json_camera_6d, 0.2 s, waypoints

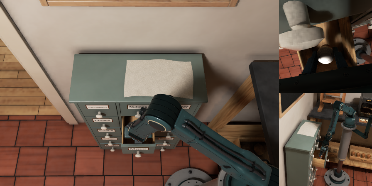R -6 176 1112, -1 18 98, 100 0 1, 40. Camera 1792, 1 -42 -91
{"arm": {"position": [-0.006, 0.176, 1.112], "rotation": [-0.004, -0.984, 0.176, 1.000, -0.002, 0.013], "gripper": 0.040}}

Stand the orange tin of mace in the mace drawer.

{"arm": {"position": [-0.006, 0.181, 1.144], "rotation": [-0.004, -0.985, 0.175, 1.000, -0.001, 0.016], "gripper": 0.031}}
